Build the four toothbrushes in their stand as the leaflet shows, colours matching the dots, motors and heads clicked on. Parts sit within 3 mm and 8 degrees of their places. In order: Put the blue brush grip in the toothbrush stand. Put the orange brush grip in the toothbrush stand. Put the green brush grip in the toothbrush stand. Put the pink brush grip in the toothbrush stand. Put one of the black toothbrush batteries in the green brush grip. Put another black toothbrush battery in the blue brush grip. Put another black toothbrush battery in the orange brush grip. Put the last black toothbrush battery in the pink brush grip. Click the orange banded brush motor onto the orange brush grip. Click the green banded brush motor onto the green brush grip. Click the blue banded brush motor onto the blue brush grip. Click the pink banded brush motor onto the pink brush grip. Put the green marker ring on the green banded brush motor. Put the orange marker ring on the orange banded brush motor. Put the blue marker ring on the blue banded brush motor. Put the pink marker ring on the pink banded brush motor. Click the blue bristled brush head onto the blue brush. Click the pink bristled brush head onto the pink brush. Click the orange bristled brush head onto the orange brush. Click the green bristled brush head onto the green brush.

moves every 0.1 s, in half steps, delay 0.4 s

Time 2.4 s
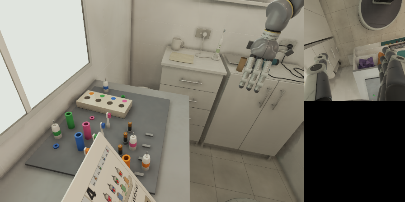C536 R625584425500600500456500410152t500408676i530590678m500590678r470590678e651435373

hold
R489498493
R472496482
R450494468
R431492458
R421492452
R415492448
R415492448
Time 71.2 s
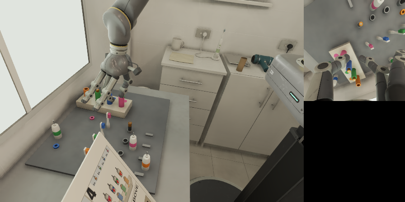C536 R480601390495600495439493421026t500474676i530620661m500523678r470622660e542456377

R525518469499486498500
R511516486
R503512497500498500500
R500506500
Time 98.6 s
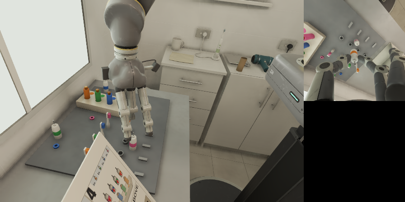C536 R489588358502600495537495407015t500480675i530606671m500518678r470600674e549443368

R431496580500526500500
R428498579500526500500
R429500580501528502500
R430502578501528502500
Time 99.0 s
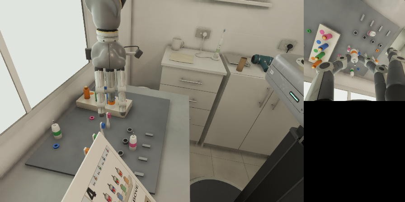C536 R473585376501600494517494402015t500480675i530601674m500518678r470596676e545451374

R431502580503528501500
R433504574503526501500
R436506568501524502500
R450508555501518502500
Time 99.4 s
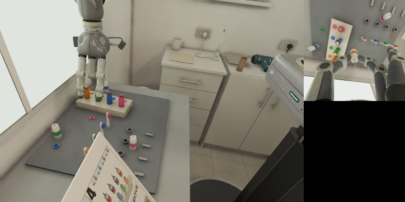C536 R460584391500600494499494400015t500480675i530601674m500518678r470594676e540460378

R468512536501512502500
R483514516
R494512505
R498508501
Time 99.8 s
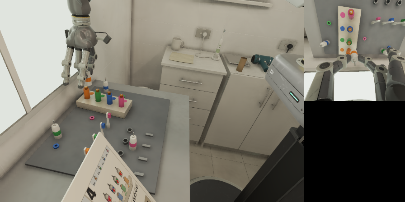C536 R445585408500600494479494402015t500480675i530601674m500518678r470594676e532479382

hold
R500500500501500502500
R500498500
hold
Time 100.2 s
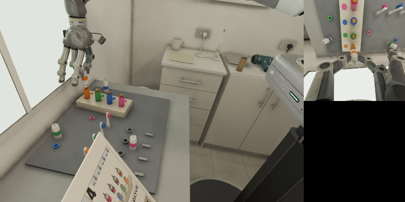C536 R441588413499600494474494404015t500480675i530601674m500518678r470594676e529489383

hold
hold
hold
hold
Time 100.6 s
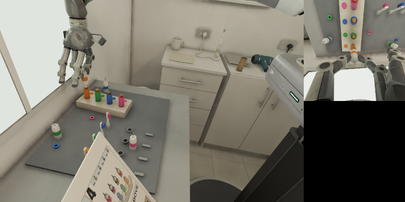C536 R441588413498600495474494404015t500480675i530601674m500518678r470594676e529488383

R500504500
R501510502
R503516501
R500516500
R500512500
R500510500
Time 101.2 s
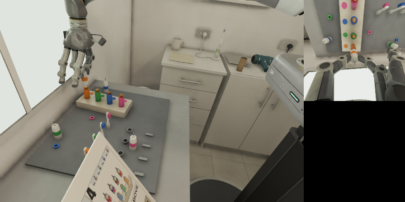C536 R441590413498600495474494404015t500480675i530601674m500518678r470594676e529489383

R500508500
R500506500
R500504500
hold
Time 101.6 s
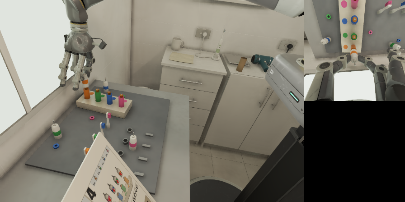C536 R441592413498600495474494404015t500480675i530601674m500518678r470594676e529491383

R500502500
hold
hold
hold
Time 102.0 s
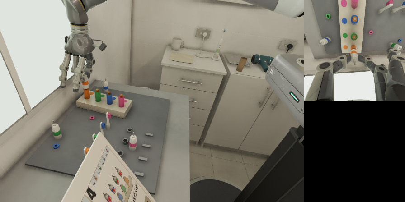C536 R441594413498600495474494404015t500480675i530601674m500518678r470594676e529492383

R500504500
R500508500
R500510500
R500510500
R502510499
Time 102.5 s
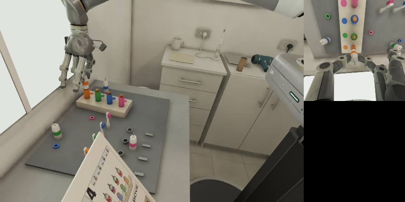C536 R441594413498600495474494404015t500480675i530601674m500518678r470594676e529492383

R502512499
hold
hold
R502508499
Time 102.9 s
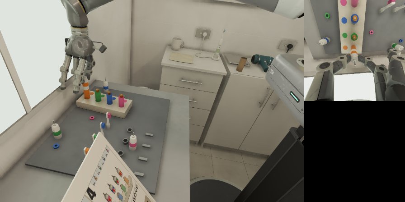C536 R441596413498600495474494404015t500480675i530601674m500518678r470594676e529493384

R502506499
R500504500
R500502500
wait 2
R502500499t500509497m500485495
R502496499t500499500m500499500
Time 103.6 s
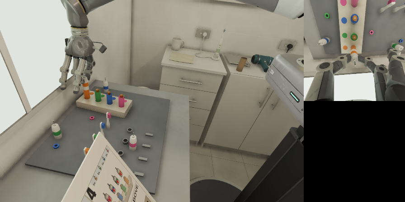C536 R441596413498600495474494404015t500480675i530601674m500518678r470594676e529493383

R500480500t500498500m500501500
R500458500t500498500m500502500
R499436494t500497499m500503499
R501430482t500493500i500507496m500508500r500509496
R497446460i500513491m500507500r500516492
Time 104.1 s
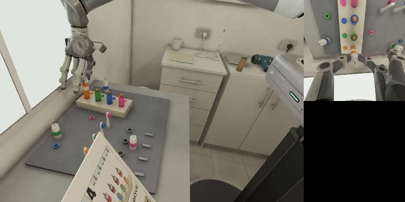C536 R441595413498600495474494404018t500478676i530601674m500519678r470594676e529491383

R493470437i500517488r500521488
R490498415i500516488r500519487
R487518403i500512491m500501500r500514490
R483534400i500507494r500510492
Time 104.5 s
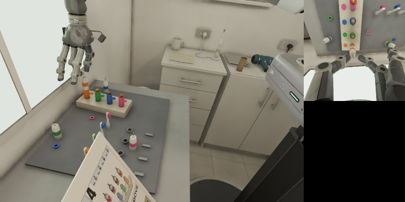C536 R441582410498600495474494404027t500474675i530604672m500524678r470598674e531481381

R480542403
R479552406
R476556408i500501499
R476554414i500501499r500501499
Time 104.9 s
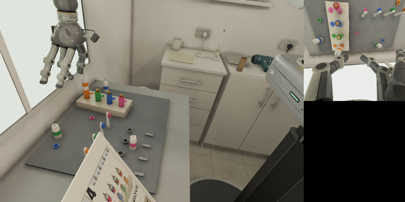C536 R439582394498600495474494404034t500471676i530621660m500527678r470619662e529478374

R477552425
R482542445
R487532462
R494520481
